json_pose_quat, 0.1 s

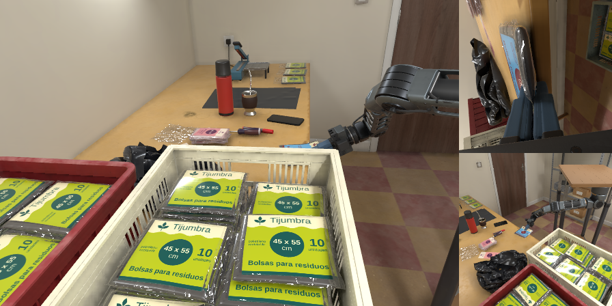R 296 -706 12, 76 -50 -42, -35 23 -91, 6. Camera 1080 15 571, -45 -76 -47, -84 53 -7
{"arm": {"position": [0.296, -0.706, 0.012], "rotation": [0.258, -0.400, 0.742, -0.473], "gripper": 0.006}}

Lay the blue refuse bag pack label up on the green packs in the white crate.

{"arm": {"position": [0.300, -0.704, 0.028], "rotation": [0.244, -0.408, 0.753, -0.454], "gripper": 0.000}}
